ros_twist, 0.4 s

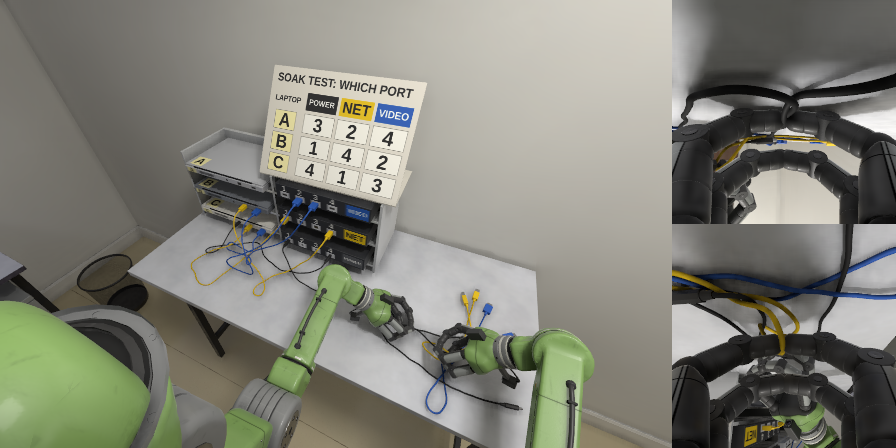R 512 -56 855, 16 62 -76, -97 25 0, 0, tips 18 -8 131, 18 7 131, -18 5 131, -18 -5 131. L 564 33 816, 25 -75 -62, 95 31 0, 0, tips 19 8 130, 18 -8 131, -18 -5 132, -18 5 131. Base. Head 25 41. Camera 109 35 1541, 68 32 -66, 42 -91 0

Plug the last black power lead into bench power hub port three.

right_twist: {linear: {x: 0.000, y: 0.000, z: 0.000}, angular: {x: 0.00, y: 0.00, z: 0.00}}
right_gripper: {position: 0.000}
right_thumb: {thumb_x: 0.000, thumb_y: 0.002, thumb_z: 0.000}
right_index: {index_x: 0.000, index_y: 0.000, index_z: 0.000}
right_middle: {middle_x: 0.000, middle_y: 0.000, middle_z: 0.000}
right_ring: {ring_x: 0.000, ring_y: 0.000, ring_z: 0.000}
left_twist: {linear: {x: -0.007, y: 0.023, z: 0.030}, angular: {x: 0.00, y: 0.00, z: 0.00}}
left_gripper: {position: 0.000}
left_thumb: {thumb_x: 0.000, thumb_y: 0.007, thumb_z: 0.004}
left_index: {index_x: 0.000, index_y: -0.011, index_z: 0.012}
left_middle: {middle_x: 0.000, middle_y: -0.010, middle_z: 0.012}
left_ring: {ring_x: 0.000, ring_y: 0.012, ring_z: 0.011}
cmd_vel: {linear: {x: 0.000, y: 0.000}, angular: {z: 0.000}}
head: {pan: 0.00, tilt: 0.00}
